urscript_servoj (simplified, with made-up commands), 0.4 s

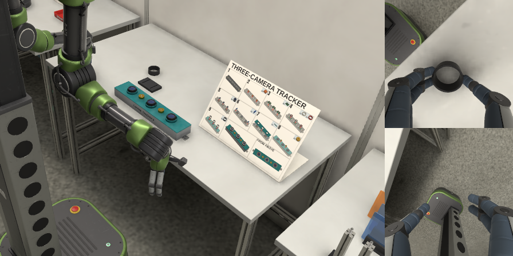R joints 84 -18 103 35 -105 63, 165 -437 102, 0 0 -100, -80 -60 0, 73, tips 0 -46 145, 12 44 147, -12 45 146. L joints 16 -7 80 -29 -40 -135, 429 359 24, 0 0 -100, 71 71 0, 48, tips 0 32 144, 12 -33 146, -12 -33 146. Torso joints 816. Base. Camera -489 -1139 1123, 58 51 -63, 71 -70 8
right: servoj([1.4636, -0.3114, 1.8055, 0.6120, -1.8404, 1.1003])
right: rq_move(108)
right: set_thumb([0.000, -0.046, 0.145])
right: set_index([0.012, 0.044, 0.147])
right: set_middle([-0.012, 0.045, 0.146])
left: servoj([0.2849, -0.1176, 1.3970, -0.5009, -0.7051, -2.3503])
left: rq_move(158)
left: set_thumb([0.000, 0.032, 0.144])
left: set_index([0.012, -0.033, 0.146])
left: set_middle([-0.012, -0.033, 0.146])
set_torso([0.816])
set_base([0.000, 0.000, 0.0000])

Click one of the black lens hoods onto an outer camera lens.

right: set_thumb([0.000, -0.045, 0.145])
left: servoj([0.2678, -0.1498, 1.5209, -0.4679, -0.7932, -2.3903])
left: rq_move(188)
left: set_thumb([0.000, -0.002, 0.130])
left: set_index([0.012, -0.003, 0.137])
left: set_middle([-0.012, -0.003, 0.137])
set_base([0.000, 0.000, -0.0001])
